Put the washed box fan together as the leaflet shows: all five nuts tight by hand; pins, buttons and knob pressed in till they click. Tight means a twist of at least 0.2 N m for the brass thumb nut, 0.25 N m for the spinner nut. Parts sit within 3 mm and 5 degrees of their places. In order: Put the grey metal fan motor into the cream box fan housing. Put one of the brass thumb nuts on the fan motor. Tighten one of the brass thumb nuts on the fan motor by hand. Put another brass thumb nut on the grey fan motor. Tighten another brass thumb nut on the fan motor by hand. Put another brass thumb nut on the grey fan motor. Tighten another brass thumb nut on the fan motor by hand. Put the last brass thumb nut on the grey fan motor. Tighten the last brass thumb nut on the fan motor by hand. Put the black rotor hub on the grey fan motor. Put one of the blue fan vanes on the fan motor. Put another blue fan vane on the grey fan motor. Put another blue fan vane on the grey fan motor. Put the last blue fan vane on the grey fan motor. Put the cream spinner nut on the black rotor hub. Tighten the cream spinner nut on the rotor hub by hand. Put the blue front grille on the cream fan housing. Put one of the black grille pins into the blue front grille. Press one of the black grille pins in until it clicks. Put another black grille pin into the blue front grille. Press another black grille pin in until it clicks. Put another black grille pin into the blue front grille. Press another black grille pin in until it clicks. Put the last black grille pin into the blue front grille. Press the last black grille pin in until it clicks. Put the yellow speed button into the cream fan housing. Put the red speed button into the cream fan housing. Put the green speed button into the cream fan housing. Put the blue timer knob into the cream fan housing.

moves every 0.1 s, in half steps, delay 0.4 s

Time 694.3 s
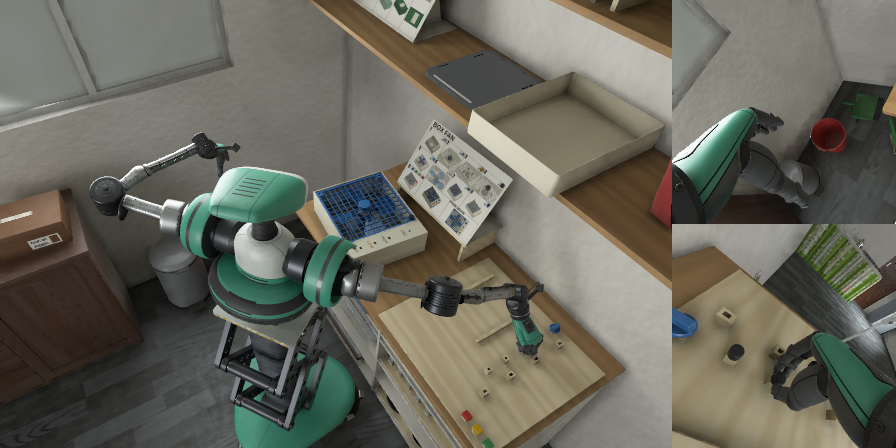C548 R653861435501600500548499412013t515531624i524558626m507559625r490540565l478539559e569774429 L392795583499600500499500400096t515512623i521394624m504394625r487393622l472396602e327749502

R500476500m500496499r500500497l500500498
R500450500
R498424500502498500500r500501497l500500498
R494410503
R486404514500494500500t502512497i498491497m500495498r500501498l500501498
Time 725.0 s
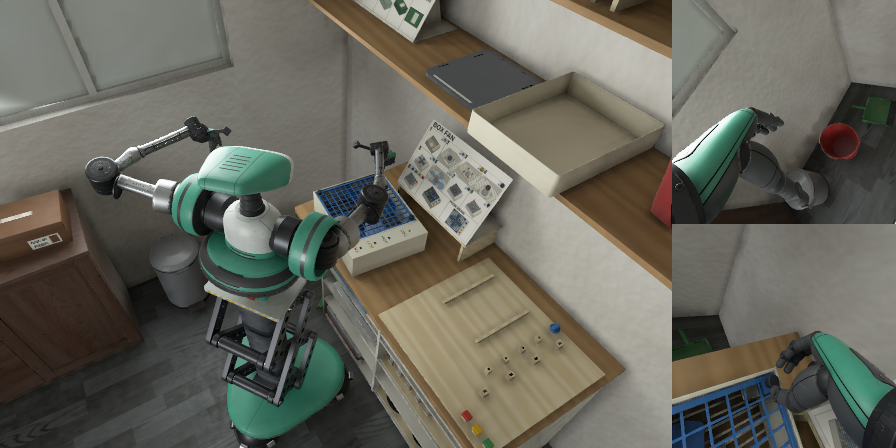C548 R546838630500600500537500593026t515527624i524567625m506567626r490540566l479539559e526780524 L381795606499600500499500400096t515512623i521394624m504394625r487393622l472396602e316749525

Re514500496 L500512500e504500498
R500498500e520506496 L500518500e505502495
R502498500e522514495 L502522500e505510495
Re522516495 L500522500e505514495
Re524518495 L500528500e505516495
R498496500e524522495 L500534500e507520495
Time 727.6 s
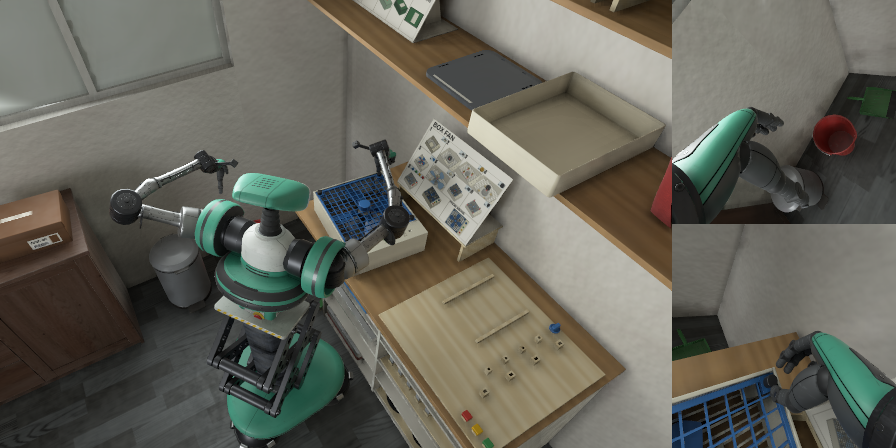C548 R546837630500600500538500593026t515527624i524567625m506567626r490540566l479539559e547805524 L381832606499600499499499400096t515512623i521394624m504394625r487393622l472396602e327776515

R508504515
R516506528
R513512525
R505516511
R502512502 L500500498
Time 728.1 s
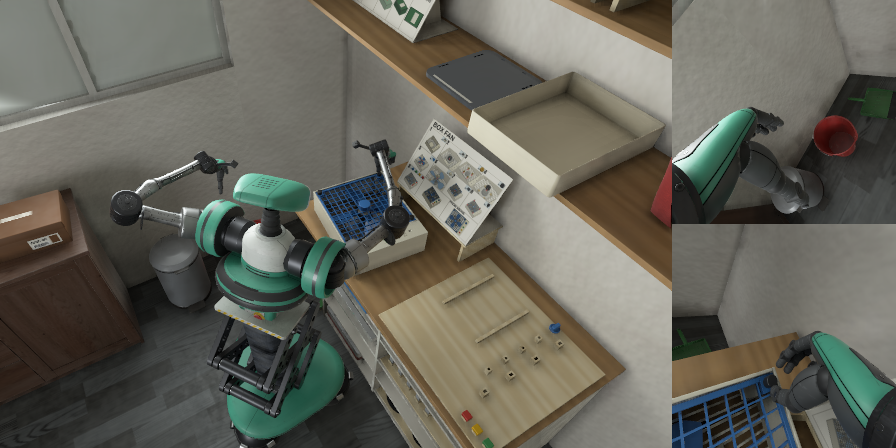C548 R547838631500600500538500593026t515527624i524567625m506567626r490540566l479539559e546805526 L381832606499600500499500400096t515512623i521394624m504394625r487393622l472396602e327776515

hold
R500506500
hold
R500500500
R502480500
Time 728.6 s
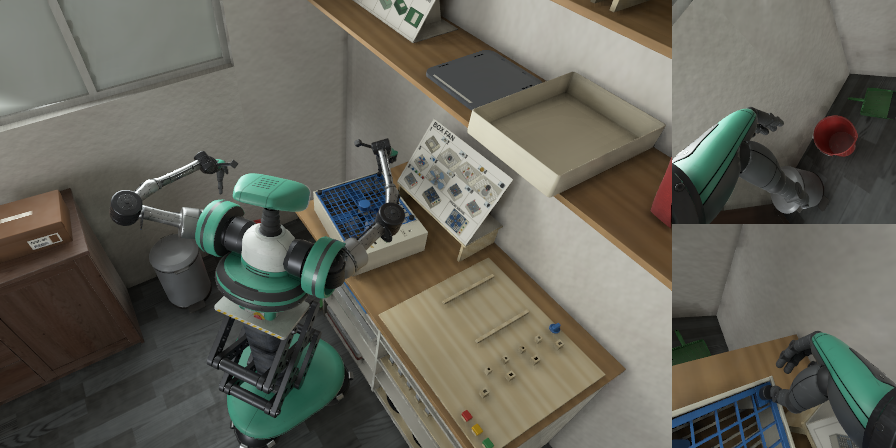C548 R548839635500600500538500593026t515527624i524567625m506567626r490540566l479539559e543806528 L381832606499600500499500400096t515512623i521394624m504394625r487393622l472396602e327775515

R503456494t500499501i500501501m500501500
R506446465
R512454432500502500500t500498500i500501500m500502500
R520474403500504500500i500501500e564498416
R524492384500506500500e568504395
R525500374498506500500t500498500i500502500m500501500
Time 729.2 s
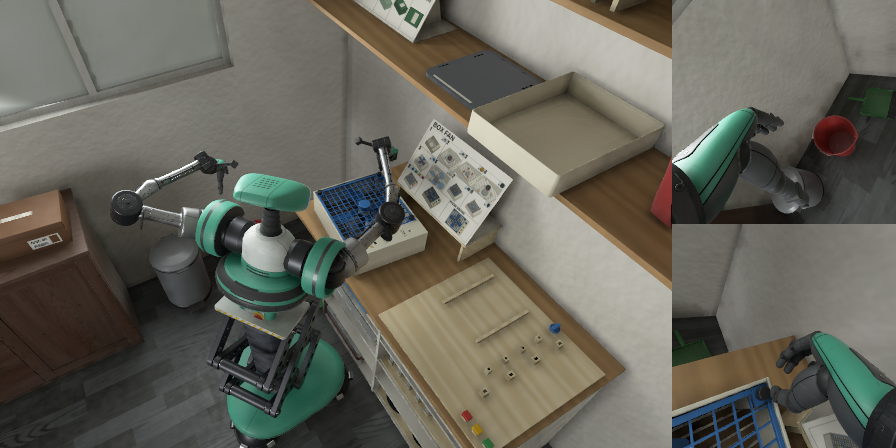C548 R549834634500600500538500593027t515526625i524568626m506568626r490540566l479539559e545803527 L381832606499600500499500400096t515512623i521394624m504394625r487393622l472396602e327776515

R527502374498506500500i500502500m500502500
R529500376498506500500t500498500
R533502375498506500500i500502500m500502500
R542500378498506500500i500501500
R548502381496506502500
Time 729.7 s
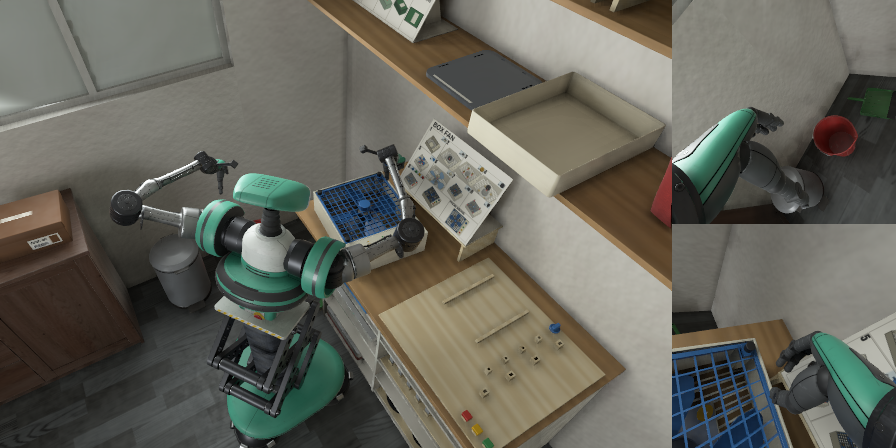C548 R555829603501600501542499591032t515523625i524570626m506570626r490540566l479539559e562805500 L381832606499600500499500400096t515512623i521394624m504394625r487393622l472396602e327775515

R552500385498506502500
R557502386498504500500
R563500388498504500500
R565500389498506500500
R565500391498506500500
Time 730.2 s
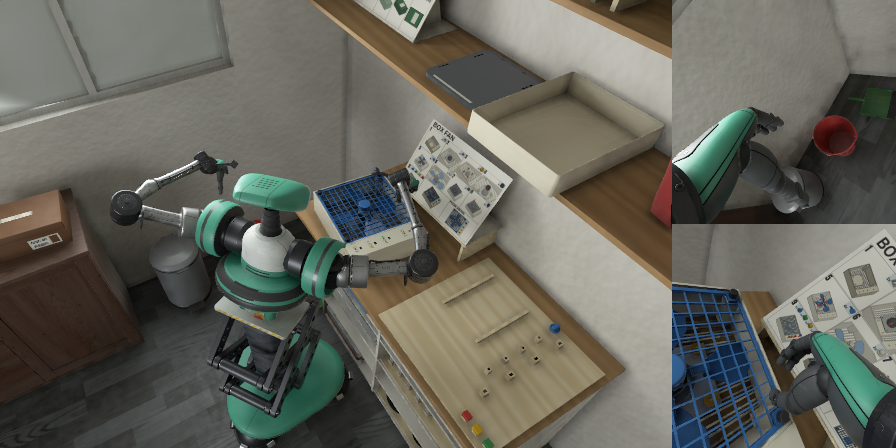C548 R567829571501600501548499588035t515522624i524572626m506572626r490540566l479539559e565806468 L381832606499600500499500400096t515512623i521394624m504394625r487393622l472396602e327775515

R566500393498506500500e459500414
R568500393498506502500
R568500393500506502500
R565500391498506500500
R566498393498506500500
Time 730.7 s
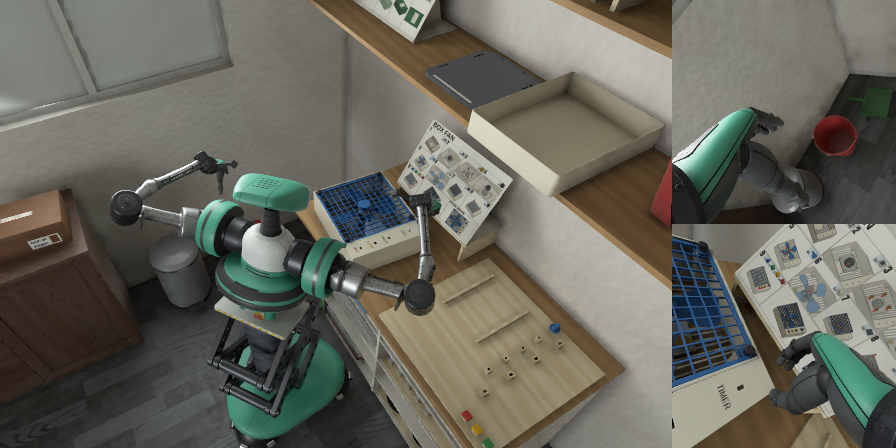C548 R582829544501600500551499586035t515522624i524572626m506572626r490540566l479539559e556804440 L381832606499600500499500400096t515512623i521394624m504394625r487393622l472396602e327775515

R561498402500506500500
R554500413500506500500e472508471
R542500432e484510484
R529500454
R513500478
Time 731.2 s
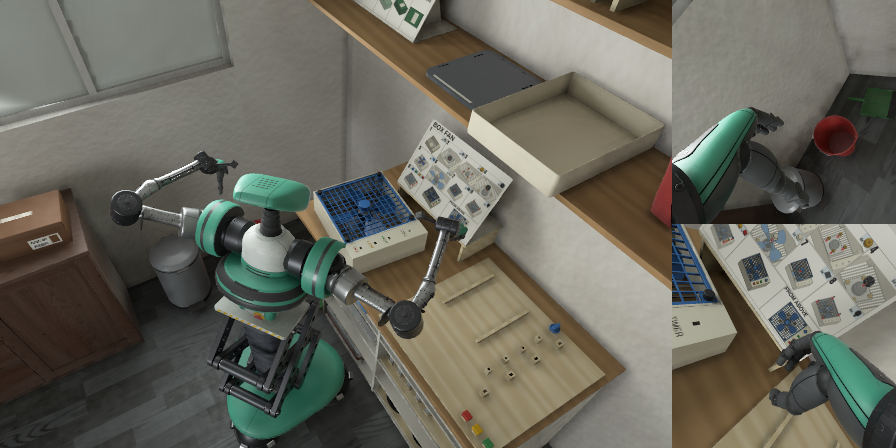C548 R601829515500600500556500583035t515522624i524572626m506572626r490540566l479539559e545804425 L381832606499600500499500400096t515512623i521394624m504394625r487393622l472396602e327775515

R503498494
hold
R500500500
hold
hold
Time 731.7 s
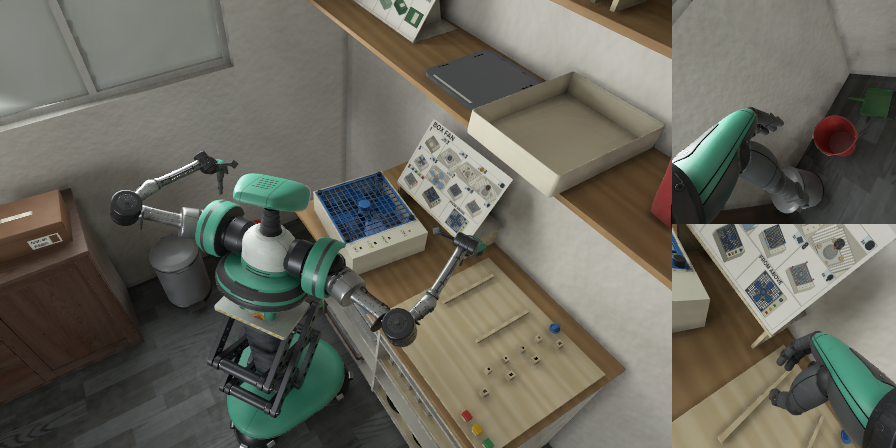C548 R609829502500600500558500582035t515522624i524572626m506572626r490540566l479539559e543806422 L381832606499600500499500400096t515512623i521394624m504394625r487393622l472396602e327775515

B498499498
B493495490
R500500498500502500500 B486489480
B478483469
B470479460
B464475453
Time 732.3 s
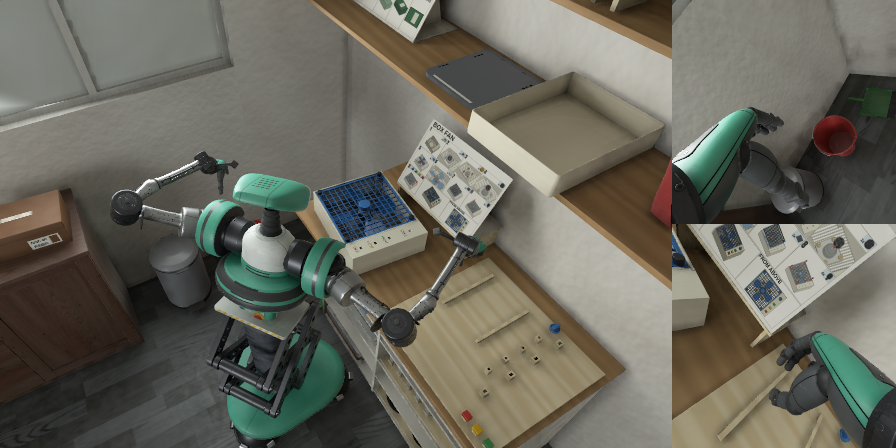C548 R609829497501600499560500580035t515522624i524572626m506572626r490540566l479539559e542806420 L384833605499600499497499400096t515512623i521394624m504394625r487393622l472396602e328775515

B461473448
B458471444
B457470442
B458470443
B460473446
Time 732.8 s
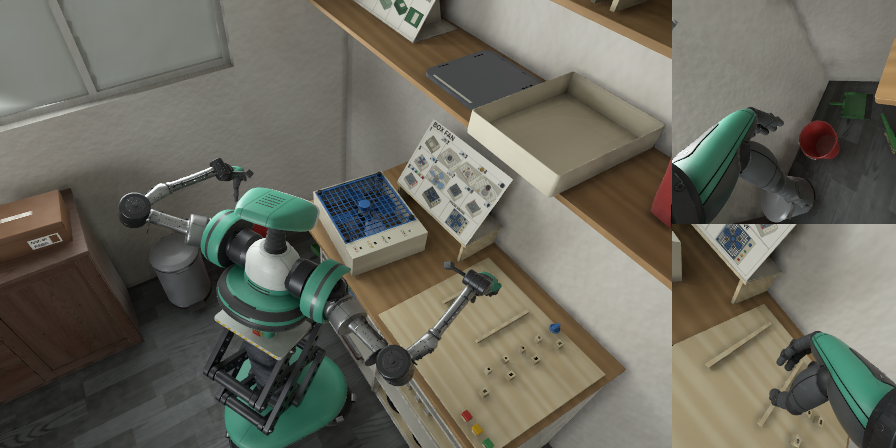C548 R613829445500600500573500569035t515522624i524572626m506572626r490540566l479539559e534806384 L408832589499600500480500402096t515512623i521394624m504394625r487393622l472396602e337775511

B464475452
B470478459
B477483468
B484489478
R501498506 B492494489
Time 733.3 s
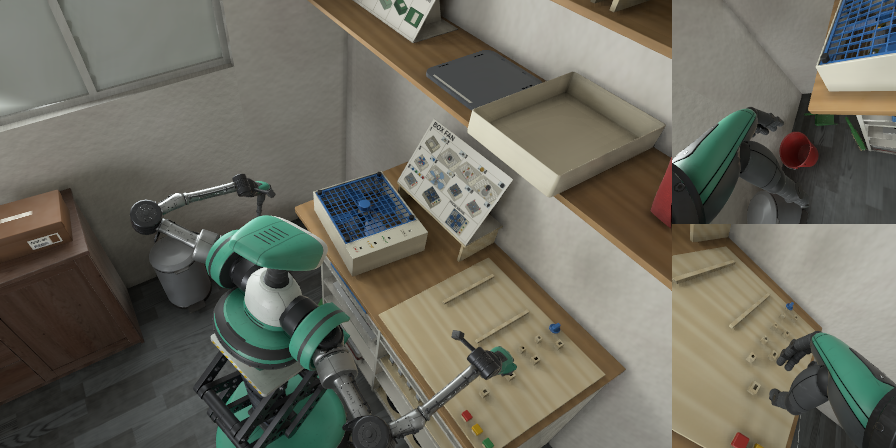C548 R605829385500600500585500553035t515522624i524572626m506572626r490540566l479539559e516806339 L433832566499600500462500408096t515512623i521394624m504394625r487393622l472396602e348775503

hold
hold
hold
hold
hold
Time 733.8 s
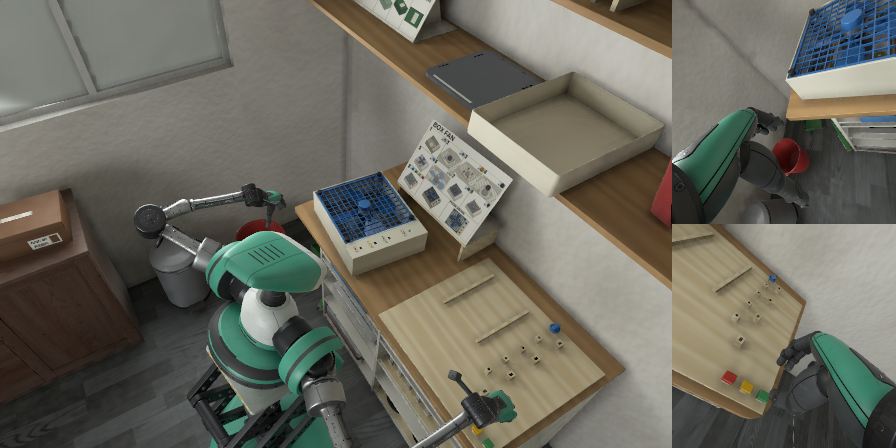C548 R601829369500600500587500549035t515522624i524572626m506572626r490540566l479539559e507806325 L439832559499600500456500410096t515512623i521394624m504394625r487393622l472396602e351775500

hold
hold
R501500506500498500500
R501508508500496500500
R501540506
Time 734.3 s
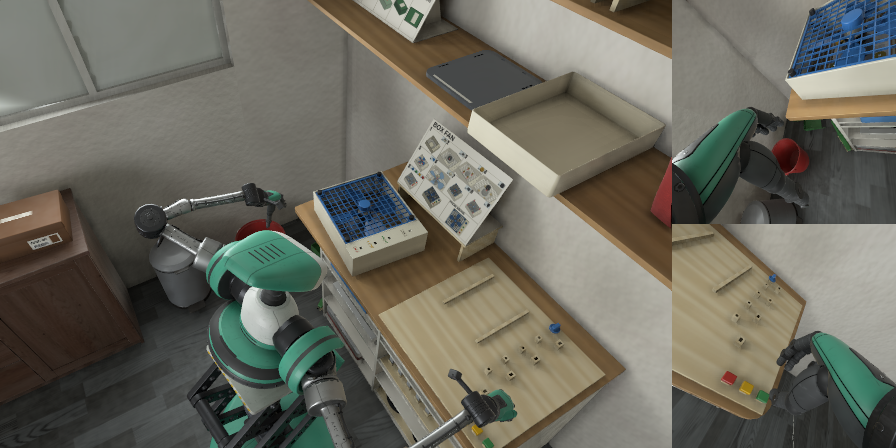C548 R601829369500600500587500549035t515522624i524572626m506572626r490540566l479539559e507806325 L439832559499600500457500410096t515512623i521394624m504394625r487393622l472396602e351775500

R500574502
R500590500
R500588500
R500574500e494508499
R500552500
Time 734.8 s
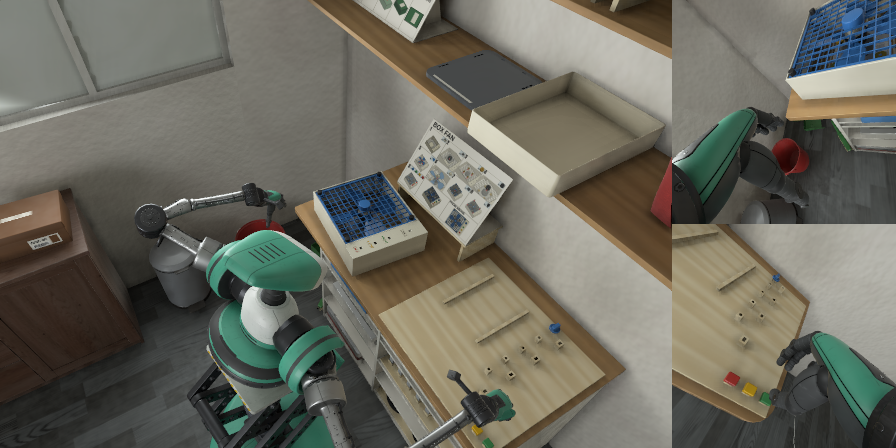C548 R601840370500600499586500550035t515522624i524572626m506572626r490540566l479539559e506806325 L439832559499600500457500410096t515512623i521394624m504394625r487393622l472396602e351775500

R500526500
hold
hold
hold
R500522498502502502500
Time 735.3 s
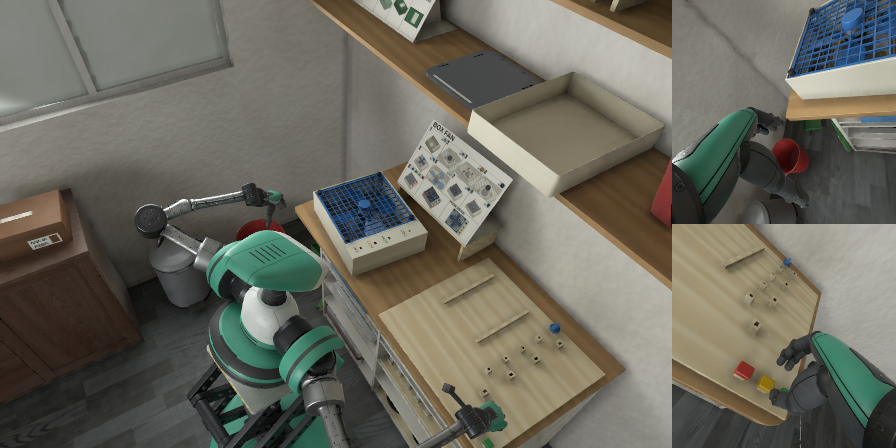C548 R601854370500600500586500550035t515522624i524572626m506572626r490540566l479539559e504807324 L439832559499600500457500410096t515512623i521394624m504394625r487393622l472396602e351776500

R500542496502504502500
R500548496
R500542500
R500526500
hold
hold
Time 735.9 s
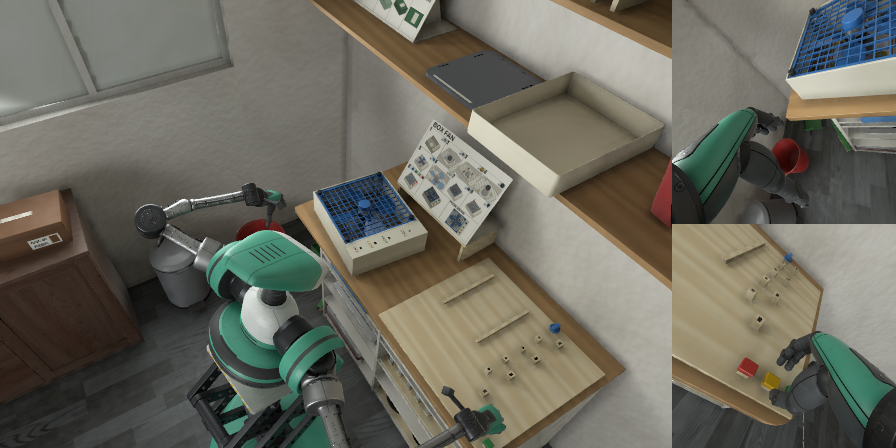C548 R601861370499600501587500549035t515522624i524572626m506572626r490540566l479539559e504806324 L439832559499600500457500410096t515512623i521394624m504394625r487393622l472396602e351776500

hold
Rt500506500i500494500m500494500
hold
Rt500505500i500494500m500494500
Rt500505500i500494500m500494500
Rt500504500i500494500m500494500
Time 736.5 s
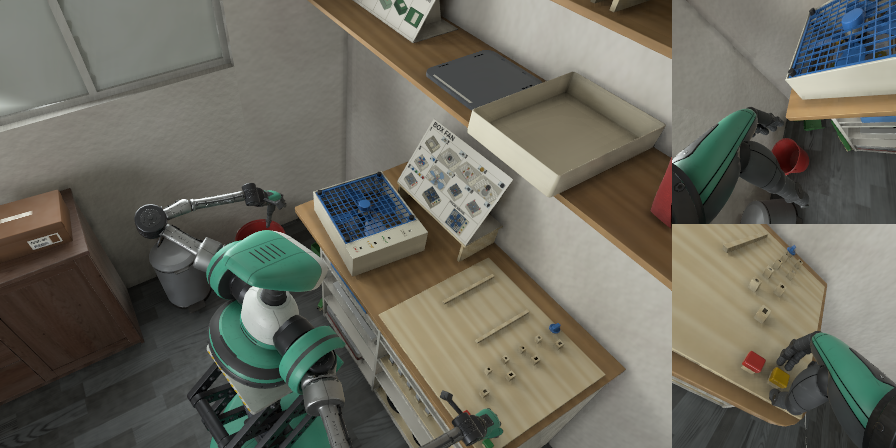C548 R601865370500600500587500549032t515523625i524570626m506571626r490540566l479539559e504806324 L439832559499600500457500410096t515512623i521394624m504394625r487393622l472396602e351776500

Rt500504500i500499500m500499500
Rt501506498i499496498m500497498
Rt501512496i499493497m500494496r500500497l500500498
Rt502517494i499490497m500491496l501500497
Rr500500497
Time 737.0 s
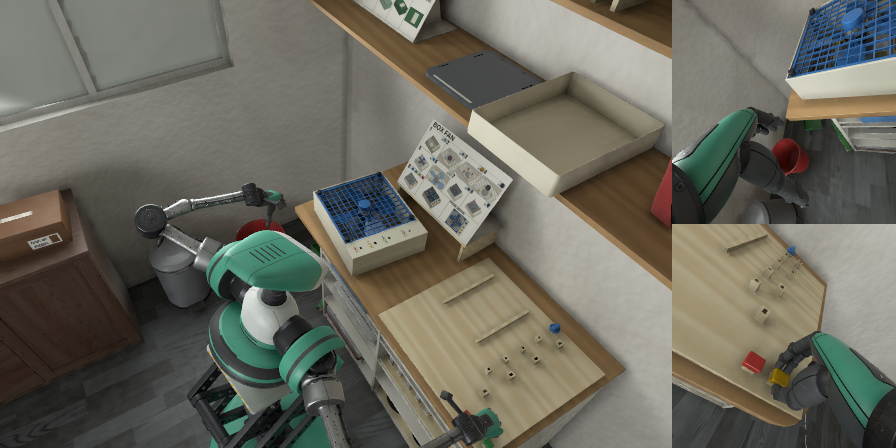C548 R601865370500600500587500549019t515529625i524563626m506564626r490540566l479539559e504806324 L439832559499600500457500410096t515512623i521394624m504394625r487393622l472396602e351776500

Rr500500497l501501497
Rr500500497
Rr500500497l500500498
Rr500501497l500500498
hold
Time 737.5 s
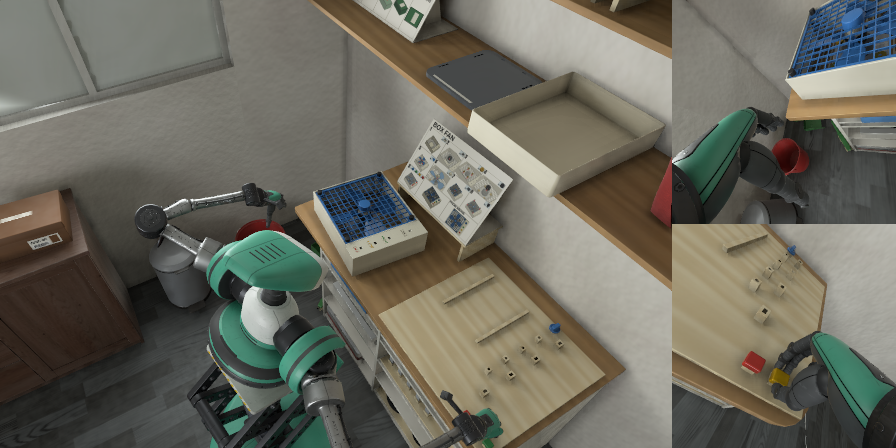C548 R601865370500600500587500549017t515531624i524563625m507563625r490540562l479539557e504806324 L439832559499600500457500410096t515512623i521394624m504394625r487393622l472396602e351776500

Ri498491497r500501498l500501498
hold
R498486500
R498464500r499501499l500501499
R498442500
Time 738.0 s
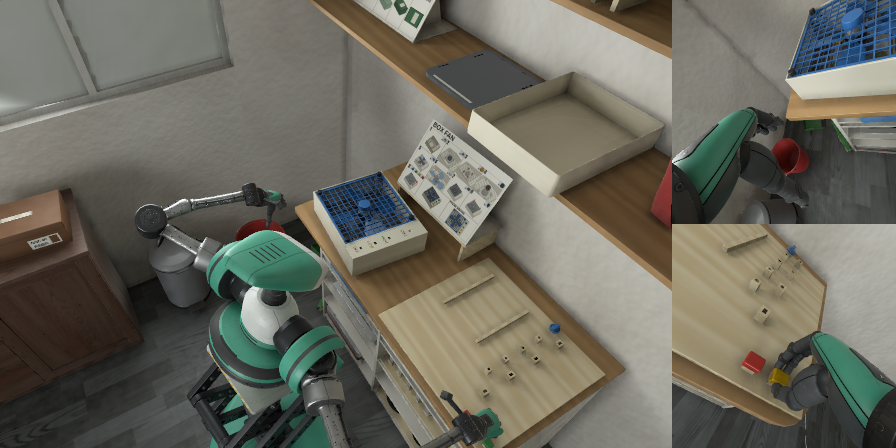C548 R601865370500600500587500549017t515531624i524563625m507563625r490541558l479540553e504806324 L439832559499600500457500410096t515512623i521394624m504394625r487393622l472396602e351776500

R500422500e502504500
R497410506r500501499
R494404515
R484412532
R477420557
